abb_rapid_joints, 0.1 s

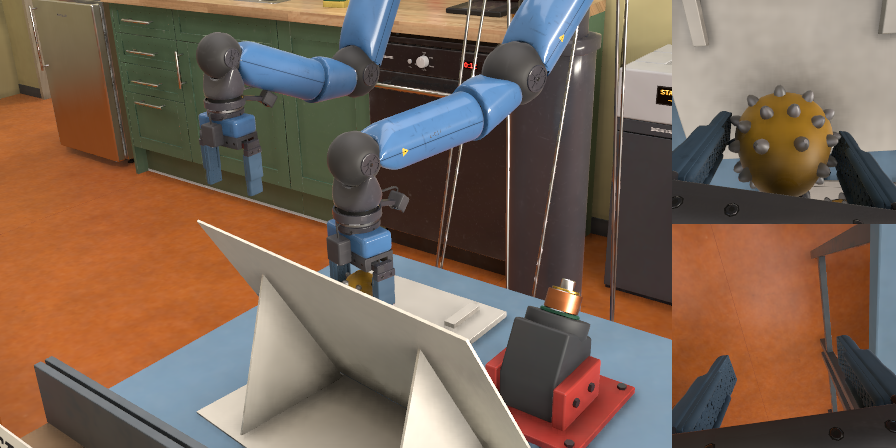R joints 6 20 93 0 -113 -6, 544 -261 928, 0 0 -100, 0 100 0, 94. L joints -13 37 50 0 -87 -2, 628 93 839, 0 0 -100, 25 97 0, 93. Torso joints 725. Camera 1464 814 1449, -68 -62 -40, -65 75 -6
T_ROB_R: MoveAbsJ [5.6,20.0,93.4,0.0,-113.4,-5.6], vmax, fine, tool0;
T_ROB_R: g_MoveTo 94.0;
T_ROB_L: MoveAbsJ [-12.7,36.5,50.0,-0.1,-86.6,-1.8], vmax, fine, tool0;
T_ROB_L: g_MoveTo 93.3;
Set_torso [724.8];

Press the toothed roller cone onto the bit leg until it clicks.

T_ROB_R: MoveAbsJ [5.6,19.8,93.7,0.0,-113.5,-5.6], vmax, fine, tool0;
T_ROB_L: MoveAbsJ [-12.1,35.4,54.8,-0.1,-90.1,-2.4], vmax, fine, tool0;
T_ROB_L: g_MoveTo 54.0;
